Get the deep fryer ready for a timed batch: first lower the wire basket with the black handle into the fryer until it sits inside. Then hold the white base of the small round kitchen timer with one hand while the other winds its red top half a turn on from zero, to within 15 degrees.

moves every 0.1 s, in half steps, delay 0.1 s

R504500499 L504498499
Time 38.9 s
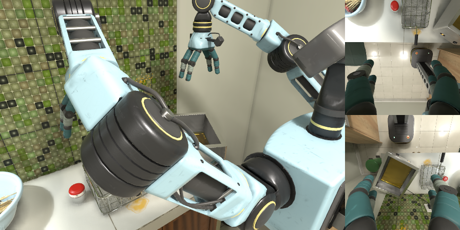C527 R523552436500600500418500443112t519434631i519566631m481566631r481434631e588534421 L454560364500600500582500557111t519566631i519434631m481434631r481566631e491534303

R504496499 L504494499
R504486499e497488499 L504484499e499486503
R506472498e500472500 L504470499e499472503
R506456498e498458501 L504454499e499456503
R506442500e491454490 L504440501e500446506
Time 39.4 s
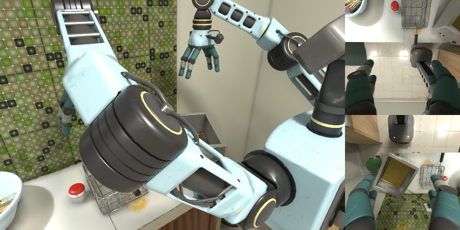C527 R523549436500600500418500443112t519434631i519566631m481566631r481434631e588532421 L454557364500600500582500557111t519566631i519434631m481434631r481566631e491532303

R504434499e487450485 L504434501e500440506
R504434499e489444487 L504434499e500438506
R504434499e493442492 L504434499e501438504
R504438499e497442499 L504438499e499440503
R506438500e497442499 L504436499e499440503
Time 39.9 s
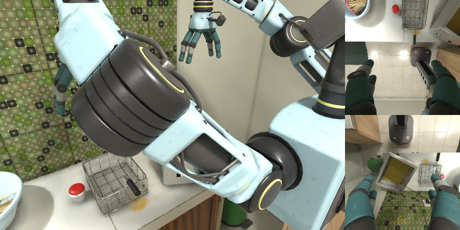C527 R523538436500600500418500443112t519434631i519566631m481566631r481434631e587521419 L454545364500600500582500557111t519566631i519434631m481434631r481566631e491520304

R506440498e499444503 L504440499e499440503
R506440498e498444501 L504438499e501440502
R504440499e498444501 L504440499e499440503
R504438499e497444499 L504438499e499440503
R504438499e497442499 L504438499e499440503
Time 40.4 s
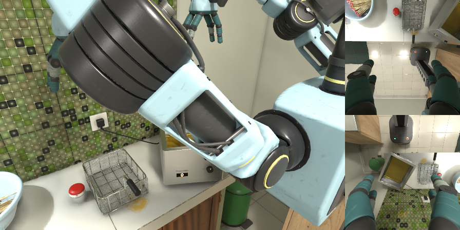C527 R523524436500600500418500443112t519434631i519566631m481566631r481434631e587509419 L454532364500600500582500557111t519566631i519434631m481434631r481566631e491508304

R506444498e500444508 L504442501e498440501
R506454500e509444516 L504452501e497446497
R506470500e509460514 L504468501e497464497
hold
hold
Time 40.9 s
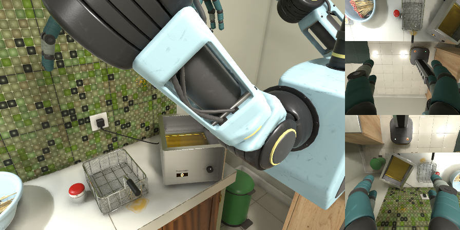C527 R523515436500600500418500443112t519434631i519566631m481566631r481434631e588497420 L454523364500600500582500557111t519566631i519434631m481434631r481566631e491497303

hold
hold
L503498497500498500500
L498502492504492499500
L488510483509480495500
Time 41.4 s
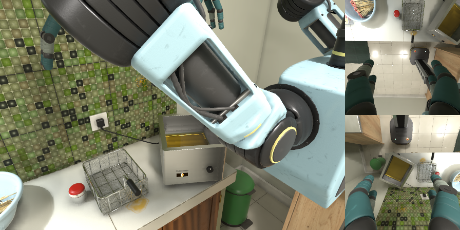C527 R523515436500600500418500443112t519434631i519566631m481566631r481434631e588496421 L454522364500600500582500558111t519566631i519434631m481434631r481566631e490496303

L473524473516464491500
L459542463524448482500
L447562458530432474500
L442584462533420464500
L442608474534410454500
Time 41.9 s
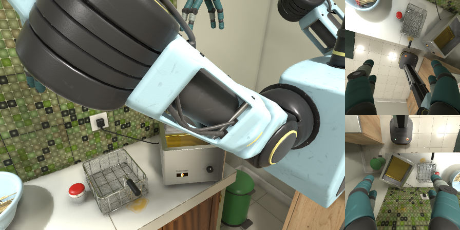C527 R523515436500600500418500443112t519434631i519566631m481566631r481434631e588496421 L446530358509598516559482579111t519566631i519434631m481434631r481566631e487504296

L450632501532406442500e456628459
L466652538528406428500e448646481
L491666585521410414500e444660507
L522668636512418404500e442664541
L556664679495426397500e442664577
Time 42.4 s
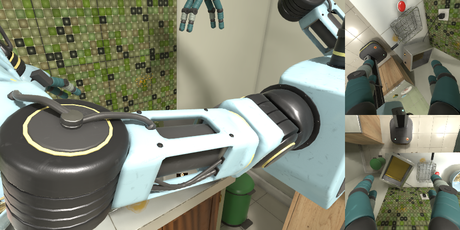C527 R523515436500600500418500443112t519434631i519566631m481566631r481434631e589496421 L438558364531582548485454588111t519566631i519434631m481434631r481566631e479529289

L585660691468430397500e449636604
L601658667435434405500e458598618
L601658621403436419500e468562617
L593654576382436439500e478540610
L583646543372436459500e483522606
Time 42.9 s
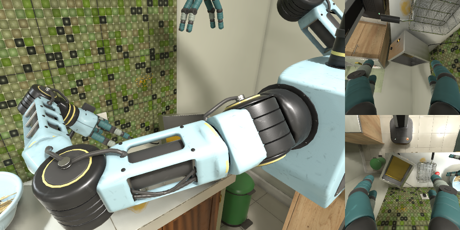C527 R523515437500600500418500443112t519434631i519566631m481566631r481434631e589496421 L454591396558569544430514570111t519566631i519434631m481434631r481566631e469555307

L569630525370436480500e489512604
L554612512374438500500e493500603
L539592503381438516500e497488595
L522574495392440530500e500482592
L505554488404444541500e503476583
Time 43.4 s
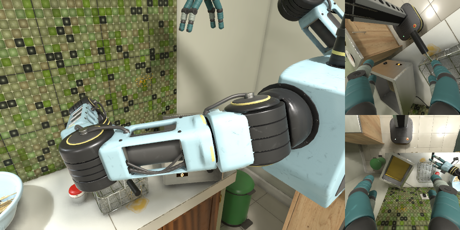C527 R523515436500600500418500443112t519434631i519566631m481566631r481434631e589496421 L466616399555584501416555499111t519566631i519434631m481434631r481566631e467557328

L491538486419448549500e504472574
L483524485432454551500e507474563
L479514486448462548500e507476550
L479506488460470540500e507480544
L482502491474478529500
